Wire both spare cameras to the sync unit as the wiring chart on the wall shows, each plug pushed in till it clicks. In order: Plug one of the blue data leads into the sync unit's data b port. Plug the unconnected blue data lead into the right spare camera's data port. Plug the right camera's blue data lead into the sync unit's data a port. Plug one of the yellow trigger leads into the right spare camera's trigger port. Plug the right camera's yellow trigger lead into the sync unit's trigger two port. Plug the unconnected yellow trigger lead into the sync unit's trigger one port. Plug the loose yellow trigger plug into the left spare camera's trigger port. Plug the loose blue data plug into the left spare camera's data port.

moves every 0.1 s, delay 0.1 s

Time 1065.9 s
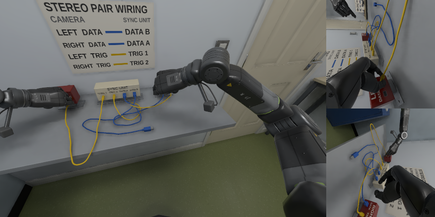C541 R501566347482571568403500475010t515529624i515565625m506544574r490540566l478539560e598566306 L394586351482567572403501475005t515467624i515437626m507455563r490457556l478458551e369547236

Lt500502500m500499504r500503503l500501501
Li500501500m500502507r500502506l501502505
Li500501500m500501504r500501504l500501504
Lt500498500i500503500m499501508r500500507l501501507
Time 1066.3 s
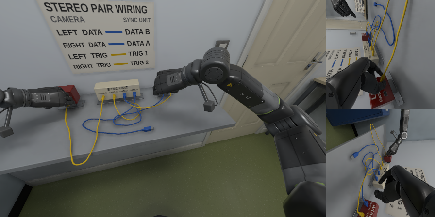C541 R501566347482571568403500475010t515529624i515565625m506544574r490540566l478539560e598566306 L394586351482567572403501475008t515469624i515437626m507456569r490460561l478460554e369547236

Lt500496500i501505500
Lt500496500i501505500
L501499499t500496500i501506500m500500501
Lt500498500i500501499
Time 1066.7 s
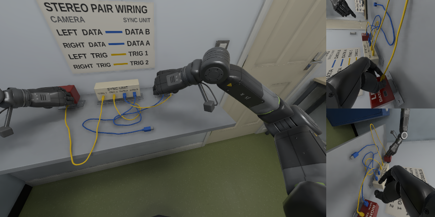C541 R501566347482571568403500475010t515529624i515565625m506544574r490540566l478539560e598566306 L394586351482567572403501475003t515466624i516440626m506456574r490460566l479461559e368547236

Lt501489496i502513495m500500498r500500499l500500499
Lt502476490i504525489m500500497r500500497l500500497
Lt504467483i506533482m500500497
Lt504468484m500500497r500500497l501500497
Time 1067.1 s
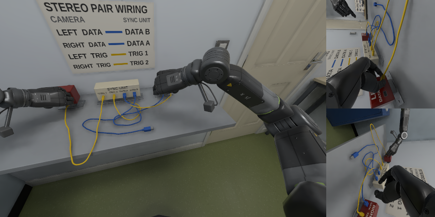C541 R501566347482571568403500475010t515529624i515565625m506544574r490540566l478539560e598566306 L394586351482567572403501475000t515464624i516442625m506456572r490460564l479461557e369547236

Lm500500497r500500497l501499498
Lm500500497r500500497l501499498
Lt504476489i505526487m500500497r500500497l500500498
L500498500t503484494i503519493m500500497r500500497l500500498
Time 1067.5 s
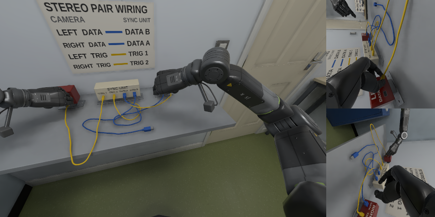C541 R501566347482571568403500475010t515529624i515565625m506544574r490540566l478539560e598566306 L394586351482567572403501475000t515463623i516442625m506456568r490460560l479460554e369547236

L500498501t503487495i503516494m500500497l500500498
L499498503m500500497r500499498l500499498
L499498505t502486495i502516494m500500497
L499498506t502482494i502519492r499499499
